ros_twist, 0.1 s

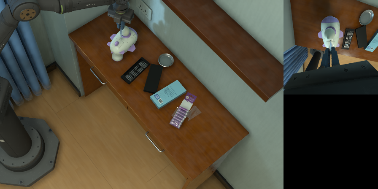R 369 -600 229, 0 0 -100, -28 -96 0, 7. Camera -712 -754 1701, 45 1 -89, 11 -99 4

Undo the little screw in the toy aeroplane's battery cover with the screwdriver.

twist: {linear: {x: -0.003, y: 0.003, z: -0.001}, angular: {x: 0.00, y: 0.00, z: 2.01}}
gripper: {position: 0.000}
